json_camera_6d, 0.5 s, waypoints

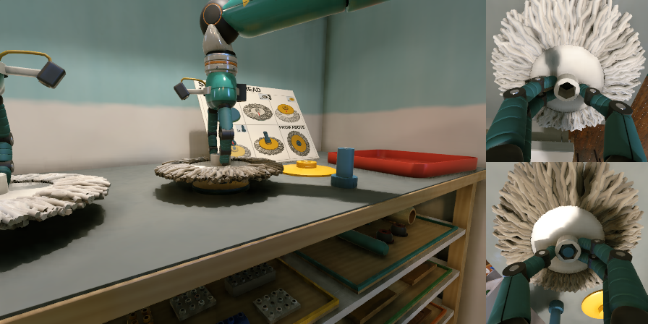R -40 -12 445, 0 99 14, -26 -14 96, 28, tips 0 -23 145, 12 24 147, -12 21 146. L -280 19 249, -1 99 14, 55 12 -82, 29, tips 0 24 145, 12 -23 147, -12 -20 146. Base. Camera 113, 0 -99 -14
{"right": {"position": [-0.040, -0.012, 0.445], "rotation": [-0.965, 0.036, -0.258, -0.261, -0.136, 0.956], "gripper": 0.028, "thumb": [0.000, -0.023, 0.145], "index": [0.012, 0.024, 0.147], "middle": [-0.012, 0.021, 0.146]}, "left": {"position": [-0.280, 0.019, 0.249], "rotation": [0.833, -0.075, 0.548, 0.553, 0.123, -0.824], "gripper": 0.029, "thumb": [0.000, 0.024, 0.145], "index": [0.012, -0.023, 0.147], "middle": [-0.012, -0.020, 0.146]}, "base": [0.000, 0.000, 0.000]}

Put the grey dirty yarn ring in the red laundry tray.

{"right": {"position": [-0.039, -0.076, 0.436], "rotation": [-0.965, 0.036, -0.258, -0.260, -0.136, 0.956], "gripper": 0.013, "thumb": [0.000, 0.000, 0.136], "index": [0.012, 0.004, 0.140], "middle": [-0.012, 0.004, 0.140]}, "left": {"position": [-0.280, -0.038, 0.241], "rotation": [0.833, -0.080, 0.547, 0.553, 0.116, -0.825], "gripper": 0.014, "thumb": [0.000, 0.001, 0.136], "index": [0.012, -0.004, 0.141], "middle": [-0.012, -0.003, 0.141]}, "base": [0.000, 0.000, 0.000]}
